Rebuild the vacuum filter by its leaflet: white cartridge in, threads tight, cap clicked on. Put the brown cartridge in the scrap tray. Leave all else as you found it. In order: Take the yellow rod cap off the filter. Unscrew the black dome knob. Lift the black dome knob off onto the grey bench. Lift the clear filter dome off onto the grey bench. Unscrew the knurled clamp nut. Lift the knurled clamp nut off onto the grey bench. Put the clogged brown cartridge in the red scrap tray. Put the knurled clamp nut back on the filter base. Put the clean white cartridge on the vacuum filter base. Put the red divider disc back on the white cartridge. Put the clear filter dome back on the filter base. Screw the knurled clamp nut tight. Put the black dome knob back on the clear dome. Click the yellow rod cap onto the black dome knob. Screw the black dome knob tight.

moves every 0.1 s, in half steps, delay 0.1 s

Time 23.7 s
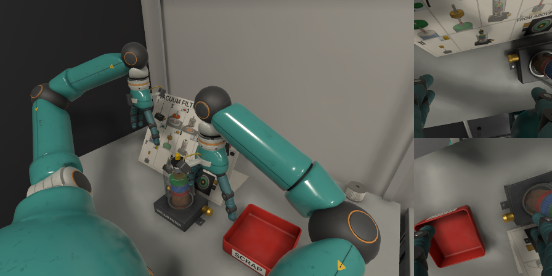C529 R502597352500600500441500581126t500425646i512574647m488574647e550572306 L450585414500600500559500419126t500575645i512426647m488426647e382558414

hold
R500494500 L500494500
R499478498e497476495 L499478498e495474494
R497458499502500499500e494454492 L496460497501500497500e489450488
R497446499e491444491 L497448499e487428478
R499446498501500497500e488450495 L499444498e488420472
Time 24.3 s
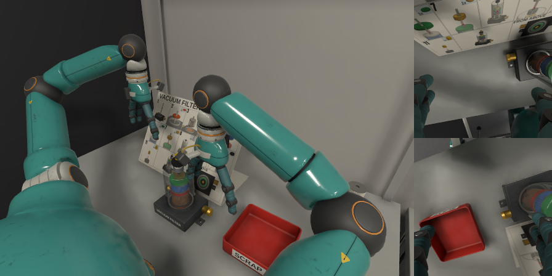C529 R502591352501600500441500581126t500425646i512574647m488574647e549566305 L450580414501600501559500419126t500575645i512426647m488426647e381552412

R500450500e489454492 L500450500e491422473
R501456502500500500500e488456490 L500454500e491424473
R501468502e492464488 L501466502e492428475
R503486501499500503500e494476487 L504484503498500501500e495438480
R503502501 L504502503e500468491
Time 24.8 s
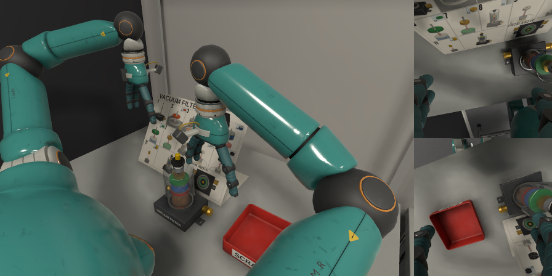C529 R502578352501600500441500581126t500425646i512574647m488574647e546554302 L450566414501600501559500419126t500575645i512426647m488426647e378530404

L503506501e502494499
R501502502498500501500 Le502506504
L500494500502500499500
hold
R499492498t500507500i500493500m500493500 Lt500492500i500508500m500508500
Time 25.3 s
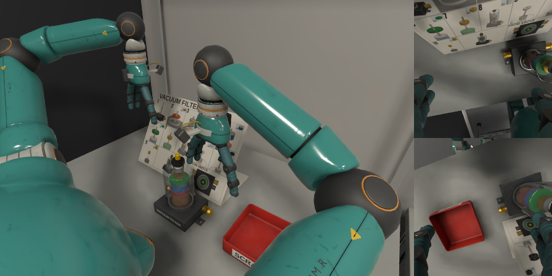C529 R502579352500600499441500581126t500425646i512574647m488574647e546553301 L450567414500600500559500419126t500575645i512426647m488426647e378526403

R500476500t500512500i500488500m500488500e497468495 L500498500t500488500i500512500m500512500
R500462500t500511500i500489500m500489500e496448488 Lt500489500i500512500m500512500
R500458500t500509499i500490499m500490499e495444485 Lt500491500i500511500m500511500
R500466500t500507500i500489500m500489500e494454487 Lt500493500i500511500m500511500
Rt500506500i500489500m500489500 L500498500t500494500i500511500m500511500
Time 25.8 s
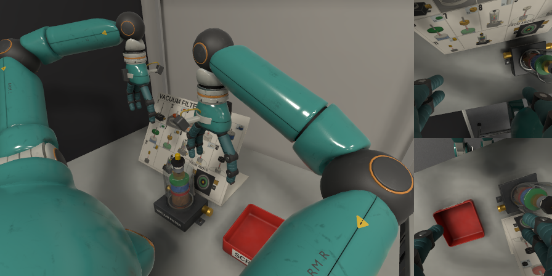C529 R502571352500600499441500581104t500439646i512559647m488559647e545544300 L450566414501600500559500419103t500561646i512441647m488441647e378526403

R500498500t500506500i500488500m500488500 Lt500494500i500511500m500511500
Rt500506500i500489500m500489500 Lt500494500i500511500m500511500
Rt500507500i500489500m500489500 Lt500493500i500511500m500511500
Rt500508500i500488500m500488500 Lt500492500i500504500m500504500
Rt500509500i500488500m500488500 Lt500491500i500504500m500504500
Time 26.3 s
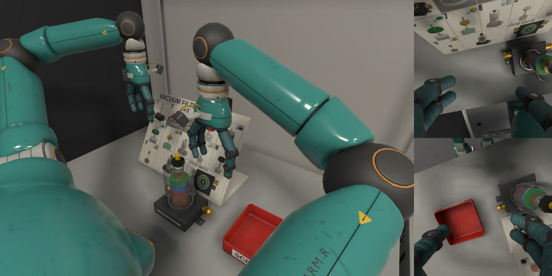C529 R502570352500600499441500581078t500448646i512543647m488543647e545541299 L450566414500600500559500419078t500552646i512457647m488457647e378526403

Rt500509500i500489500m500489500 Lt500491500
Rt500509500i500495500m500495500 Lt500501500 E495500
Rt500509500i500496500m500496500 Lt500501500i500504500m500504500 E474498
Rt500511500 Lt500500499 E442495
Rt500501499i500497499m500497499 E411492
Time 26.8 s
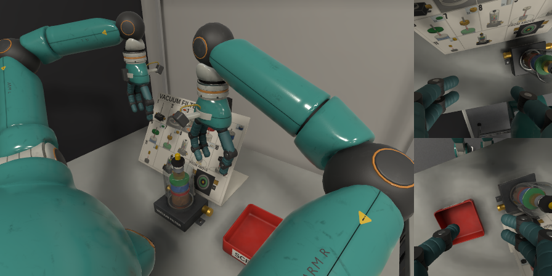C529 R502570352500600499441500581054t500461646i512532647m488532647e545541299 L450566414500600500559500419069t500547646i512460647m488460647e378526403

Rt500502499i500496499m500496499 E392490
Rt500501499 Lt500498500 E392490
Lt500498500 E410492
E444495
Lt500498500
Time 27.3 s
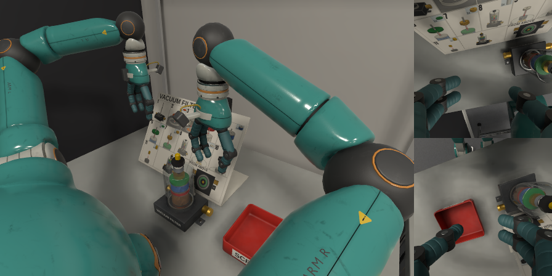C529 R502570352500600499441500581046t500465645i512528646m488528646e545541299 L450566414500600500559500419064t500543645i512462647m488462647e378526403

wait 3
Lt500499500
hold
Rt500502500i500498500m500498500 Li500498500m500498500 B500500501
Rt500506499i500495499m500495499 B500499509
Rt500501500i500501500m500501500 B500496523
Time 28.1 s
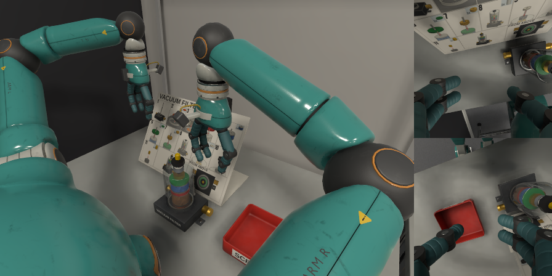C529 R502570352500600499441500581045t500466645i512528646m488528646e545541299 L450566414500600500559500419062t500541645i512462647m488462647e378526403

Rt500502501i500504501m500504501 B500494539
Rt500500501 B500492553
B500491563
B500490568
B501490568
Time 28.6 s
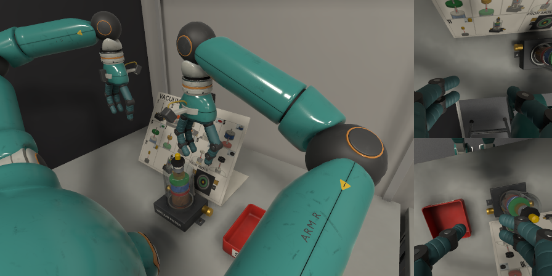C529 R495570358500600499431500572043t500469645i512529647m488529647e543541313 L435566413501600501569500428063t500541645i512461647m488461647e363526390

B501490563
B500492555
B500494543
B500496528
B500498511
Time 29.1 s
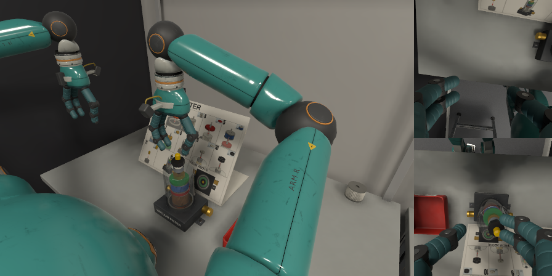C529 R479570367500600499415500553044t500469645i512530647m488530647e538541333 L408566405501600501585500447063t500541645i512461647m488461647e345526368

hold
hold
hold
hold
hold
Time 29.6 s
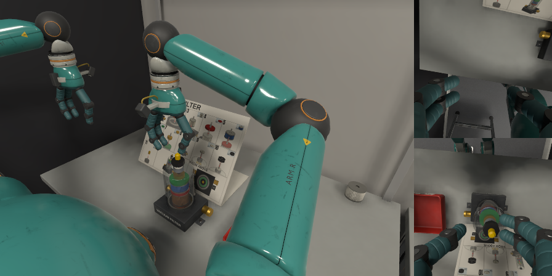C529 R478570367500600499414500551044t500469645i512530647m488530647e538541335 L406566404500600501586500449063t500541645i512461647m488461647e344526366

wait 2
L498500501
L497502505500502497500
L495502507499504496500e493510501
L493504511498506494500e492510499
L493506514498508491500e490516503
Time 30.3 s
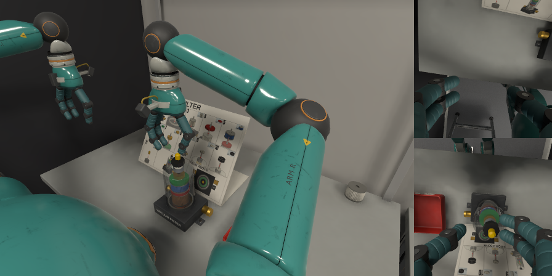C529 R478570367500600499414500551044t500469645i512530647m488530647e538541335 L405567405502600500585498447063t500541645i512461647m488461647e343527367

L493508516498510488500e487522506
L491510518498512488500e487524509
L493512519498514488500e488528510
L497516521497518487500e490530513
L501520523497520487500
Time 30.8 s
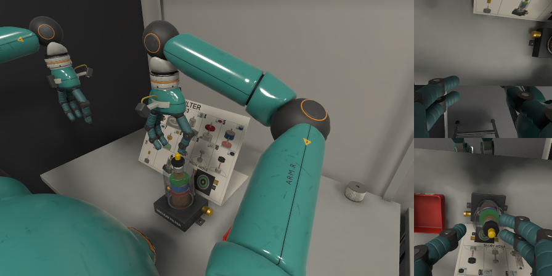C529 R478570367500600499414500551044t500469645i512530647m488530647e538541335 L404570410513599497577488438063t500541645i512461647m488461647e340533368

L505520525498522486500e494534521
L509526526497526484500e498538525
L516526525497530484500e503538529
L524530525498532486500e509538532
L532526525501534486500e516532534
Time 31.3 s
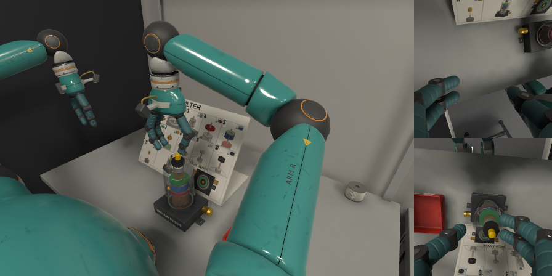C529 R478570367500600499414500551044t500469645i512530647m488530647e538541335 L406575416524597490560477424063t500541645i512461647m488461647e339543375

L538530523502536487500e520530536
L547528521502538487500e527524538
L551526517504540489500e535514538
L555522516506542492500e542510540
L559518513508542494500e545504538
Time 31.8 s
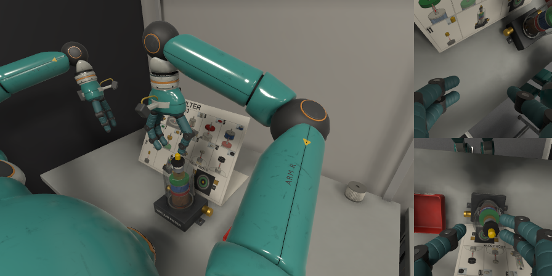C529 R478570367500600499414500551044t500469645i512530647m488530647e538541335 L419584422530593481523474406063t500541645i512461647m488461647e346550385

L559514510509544495500e548496535
L559514508510544497500e550492531
Re502496499 L557508509512542498500e550484528
L556506507514542501500e553476523
L549502505515540503500e554474520
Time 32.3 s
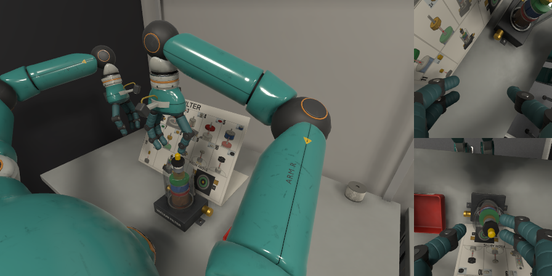C529 R478571367500600499414500551044t500469645i512530647m488530647e538541334 L434587425524594478482482403063t500541645i512461647m488460647e360549395

L545490507517538504500e550464513
L539494506514536507500e547468510
L536488506516534507500e546462505
L531488508516530507500e540462500
L523486509515528508500e538464499
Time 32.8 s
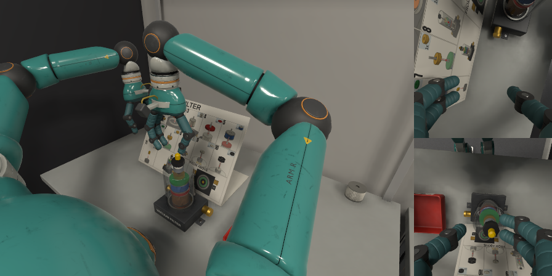C529 R478570367500600499414500551044t500469645i512530647m488530647e538541334 L446585427512598486451494413063t500541645i512461647m488460647e373540399

L518482509513524510500e533466496
L515486508512520508500e529468494
L512484508511518507500e521470490
L508484506511516507500e520474493
L507488505510512505500e516480494
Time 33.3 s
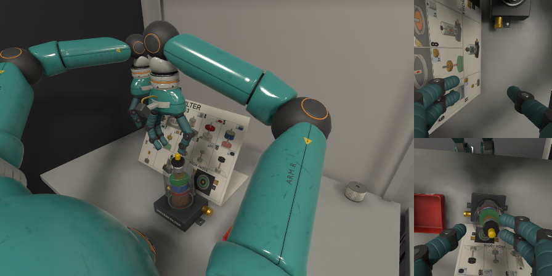C529 R478570367500600499414500551044t500469645i512530647m488530647e538541334 L449581430504600495435498424063t500541645i512461647m488460647e382531397

L505490503505508503500e510484494
L503494503503504503500e506490495
hold
hold
hold
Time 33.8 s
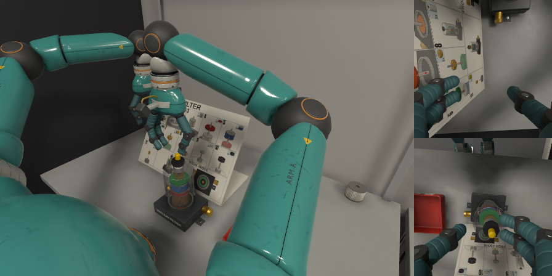C529 R478570367500600499414500551044t500469645i512530647m488530647e538541334 L450579431500600500430500428063t500541645i512461647m488460647e385527396

R502504509500506500500
R505510522500516500500e499494498
R510516536500528500500e499480493
R510518546502534499500e495472491
R511516541503530500500e495478494
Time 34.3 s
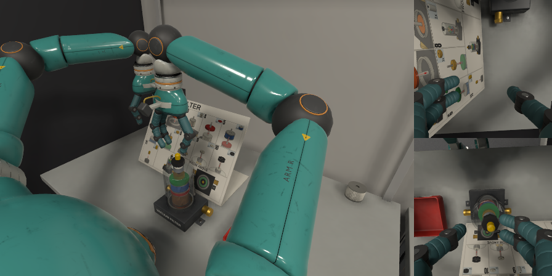C529 R480573373500600499423501564044t500469645i512530647m488530647e538539334 L450579431500600500430500428063t500541645i512461647m488460647e385527396

R508512528501520502500e496484495
R503506513500510500500
hold
hold
R500500500
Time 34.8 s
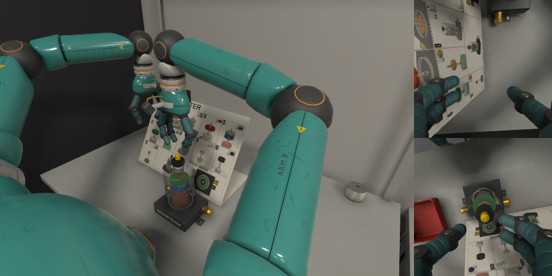C529 R481575378500600500432501573044t500469645i512530647m488530647e536535333 L450579431500600500430500428063t500541645i512461647m488460647e385527396

R500502500t500504500i500495500m500495500
R500510500t500505500
R499520498501500502500i500495500m500495500
R499530498t500505500i500495500m500495500
R500534500t500505500i500495500m500495500
R500530500t500505500i500495500m500495500
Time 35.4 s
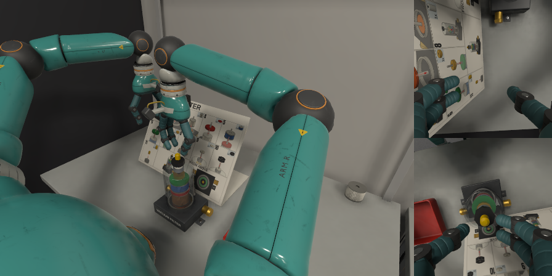C529 R481579378500600500432500573034t500474645i512525647m488525647e538538333 L450579431500600500430500428063t500541645i512461647m488460647e385527396

R500526500t500505500i500495500m500495500
Rt500505500i500495500m500495500
R500504500t500505500i500495500m500495500
Rt500505500i500495500m500495500
Rt500505500i500495500m500495500
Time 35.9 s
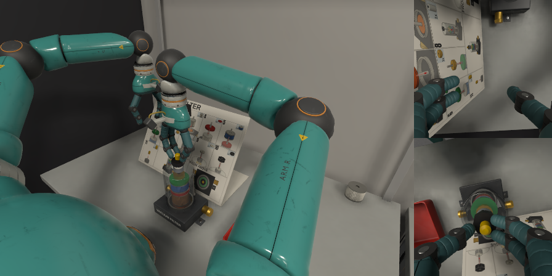C529 R481584378500600500432500573019t500482645i512518647m488517647e539540334 L450579431500600500430500428063t500541645i512461647m488460647e385527396

Rt500505500i500494500m500494500
Rt500505500i500494500m500494500
Rt500505500i500494500m500494500
Rt500501500i500499499m500499499
Rt500504498i500496498m500496498
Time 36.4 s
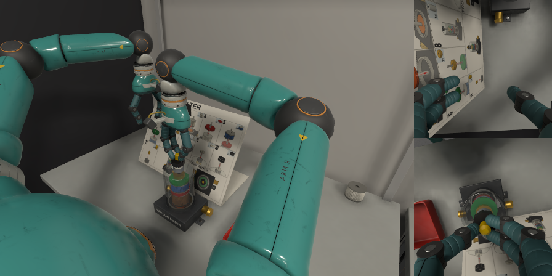C529 R481584378500600500432499573007t500488646i512512647m488512647e539540334 L450579431500600500430500428063t500541645i512461647m488460647e385527396

Rt500509495i500492496m500492496
Rt500513494i500489496m500489496
R500500500t500511495i500490496m500490496
Rt500511495m500490496
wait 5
R500496500
R500490500
R500486500
R500480500
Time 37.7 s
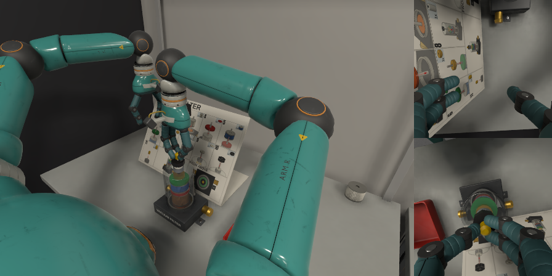C529 R481584378500600500432500573003t500489645i512510646m488510646e539540334 L450579431500600499430500428063t500541645i512461647m488460647e385527396

R500482500
R500480500
hold
R500496500
hold
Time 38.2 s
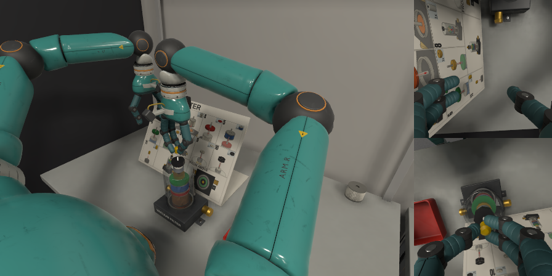C529 R481579378500600500432499573003t500489645i512510646m488510646e538538333 L450579431500600500430500428063t500541645i512461647m488460647e385527396

hold
R507490499500502500500t500509496i500493497m500493497 L508500488500506500500
R521484498500504500500t500508497i500494498m500494498 L517500470500510500500
R553496497500510500500t500507497i500495498e534498479 L532498442502518499500
R583516495500514500500t500506498m500495498e557506465 L545498417502526499500
R605536494500516500500 L555500398500532500500
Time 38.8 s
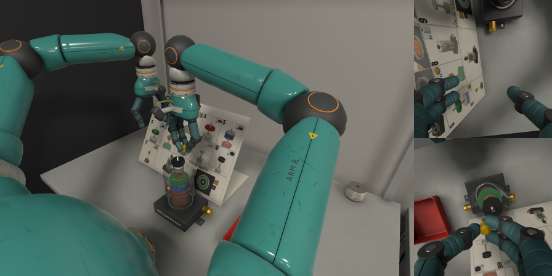C529 R488578378500600500436500577004t500489645i512510647m488510647e541537331 L455579422500600500423500436063t500541645i512461647m488460647e386526396

R615548494500518500500t500505498i500496498m500495498 L563494389500534500500
R617564493500518500500 L565504385498536501500e552478493
R614564492500518500500m500496499 L563500389498536501500e556474489
R613568494500518500500i500497499 L557498394500532500500e559480489
R610570493500518500500t500505498 L550498408499528498500e555486490
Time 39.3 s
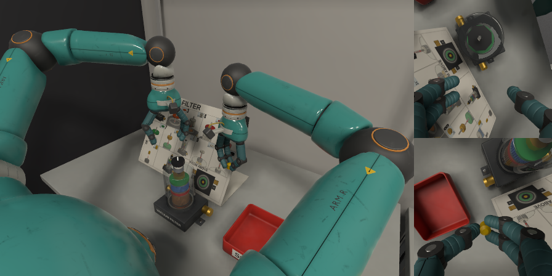C529 R519593376499600501449499586004t500489645i512510646m488510647e561546317 L472578392500600501407500464063t500541645i512461647m488460647e397521394

R608574495499520498500m500496498 L537502432497522500500e545490491
R607574496500520497500 L523500459499514498500
R605580494500518500500 L509500482
R601578496500518500500 L502498496
R590580495502518499500
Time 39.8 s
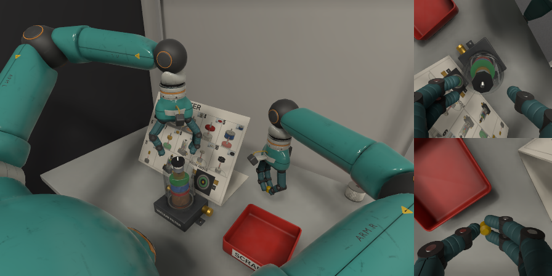C529 R546611374499600500464500593004t500489645i512510646m488510647e572557304 L480578379500600501403501478063t500541645i512461647m488460647e406518392

R577578495502516499500e513530478
R550568497502510499500e507524489
R521554500502506499500
R504542499
R500530500
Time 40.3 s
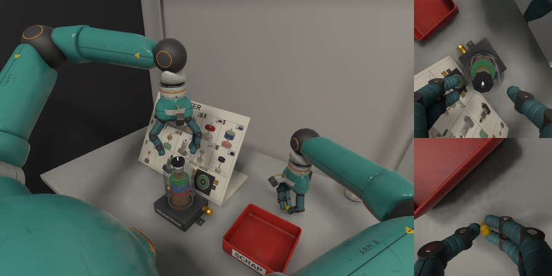C529 R563632373500600501476499597004t500489645i512510646m488510647e575565300 L480578379501600501403501478063t500541645i512461647m488460647e406518392

R497516500
hold
hold
R500500500t500503499i500497499m500497499 L500512503498490501500t500496500i500504500m500504500
R500498500t500501500i500499500m500499500 L500522506500480503500t500495500i500505500m500505500
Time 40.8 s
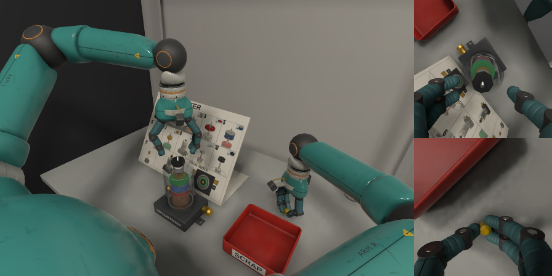C529 R563634373500600501476499597004t500489645i512510646m488510647e575567300 L480579379501600500403501477063t500541645i512461647m488461647e406518392

Rt500499500i500501500m500501500 L500530506501476502500t500495500
Rt500498500i500502500m500502500 L500532503500476500500t500495500i500505500m500505500
R500498500t500497500i500504500m500503500 L500530503500476500500t500495500i500505500m500505500
Rt500496500i500505500m500505500 L500524503500476500500t500495500i500505500m500505500
Rt500488500i500514500m500514500 L500514500500486500500t500495500i500506500m500506500
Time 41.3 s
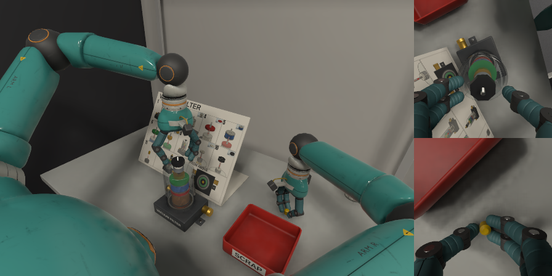C529 R563634373500600501476499597010t500486645i512513647m488513647e575567300 L480586380499600500410500455049t500534645i512467647m488467647e407520393

Rt500480500i500520500m500520500 Lt500495500i500506500m500506500
Rt500476500i500524500m500524500 Lt500495500i500506500m500506500
Lt500495500i500506500m500506500
Lt500495500i500506500m500506500
Rt500496500 Lt500495500i500506500m500506500
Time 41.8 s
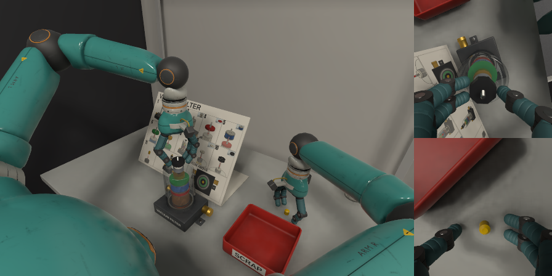C529 R563634373500600501476499597056t500463645i512536647m488536647e575567300 L480588380499600500412500452035t500527645i512475647m488475647e407520393

Lt500498500i500506500m500506500
Lt500495499i500504499m500504499
L500500500500498500500t500487495i500510496m500510496
L499502498500496500500t500479492i500515494m500516494
L499500498500488500500t500478492i500516494m500516494
L500500500500474500500t500478492i500517494m500517494e499490493
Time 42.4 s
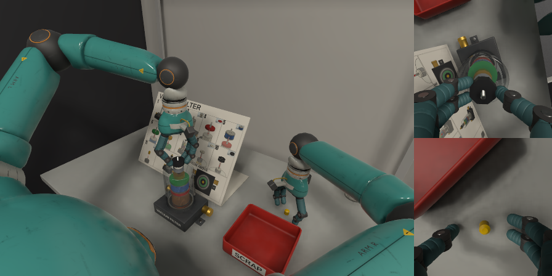C529 R563634373500600501476499597064t500459645i512540647m488540647e575567300 L480588380500600500413500450027t500524645i512479647m488479647e407520393

L500500500500440500500t500479492
L502500499500406500500e501476483
L502500499500390500500
L502500499501388502500e503472479
L502500499500388503500
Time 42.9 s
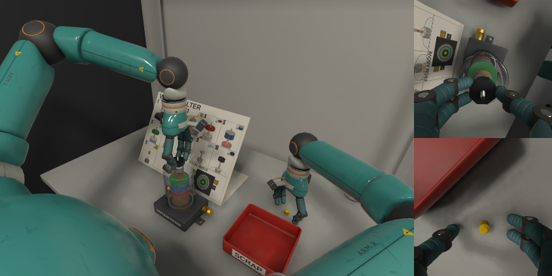C529 R563634373500600501476499597064t500459645i512540647m488540647e575567300 L480588380500600500470500405027t500523645i512479647m488479647e407516390

L502500499500386500500e505470475
L502500499500386500500
L502500499501388502500
L503500500501386502500e506486485
L503500500501386502500e500498497
